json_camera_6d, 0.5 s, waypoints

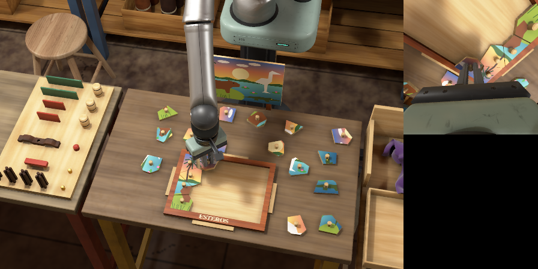R 18 78 1712, 5 58 82, -88 42 -24, 11. Base. Camera 1480, -5 -58 -81
{"arm": {"position": [0.018, 0.078, 1.712], "rotation": [0.481, 0.702, -0.525, -0.875, 0.417, -0.244], "gripper": 0.011}, "base": [0.000, 0.000, 0.000]}

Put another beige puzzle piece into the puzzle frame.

{"arm": {"position": [0.020, 0.084, 1.719], "rotation": [0.481, 0.702, -0.525, -0.876, 0.417, -0.244], "gripper": 0.009}, "base": [0.000, 0.001, 0.000]}
